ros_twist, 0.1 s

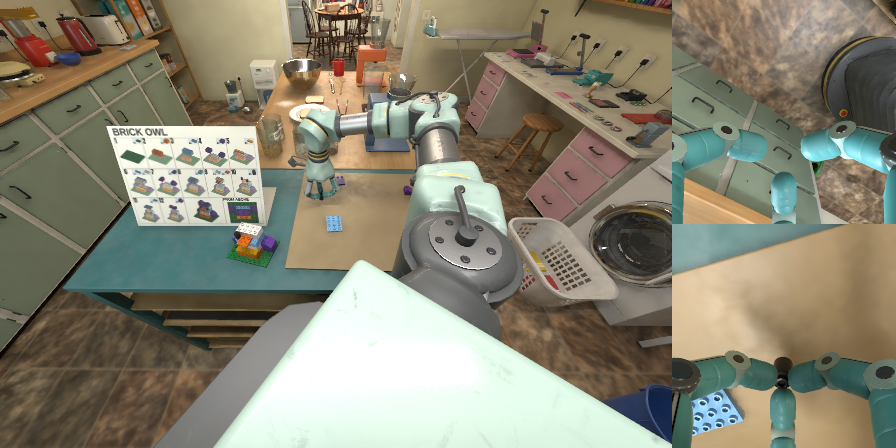R 444 -492 908, 0 0 -100, -18 -98 0, 10, tips 0 -14 132, 10 6 132, -12 6 132. L 361 425 1093, -1 0 -100, 21 -98 0, 27, tips 0 22 133, 18 -11 133, -18 -10 133. Base. Head -54 50. Camera 70 -63 1435, 38 -52 -77, -81 -59 0

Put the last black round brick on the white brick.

right_twist: {linear: {x: -0.054, y: 0.149, z: 0.023}, angular: {x: -0.01, y: -0.01, z: 0.52}}
right_gripper: {position: 0.000}
right_thumb: {thumb_x: 0.000, thumb_y: 0.000, thumb_z: 0.000}
right_index: {index_x: 0.000, index_y: 0.000, index_z: 0.000}
right_middle: {middle_x: 0.000, middle_y: 0.000, middle_z: 0.000}
left_twist: {linear: {x: 0.000, y: 0.000, z: 0.000}, angular: {x: 0.00, y: 0.00, z: 0.00}}
left_gripper: {position: 0.027}
left_thumb: {thumb_x: 0.000, thumb_y: 0.000, thumb_z: 0.000}
left_index: {index_x: 0.000, index_y: 0.000, index_z: 0.000}
left_middle: {middle_x: 0.000, middle_y: 0.000, middle_z: 0.000}
cmd_vel: {linear: {x: 0.000, y: 0.000}, angular: {z: 0.00}}
head: {pan: 0.00, tilt: 0.00}
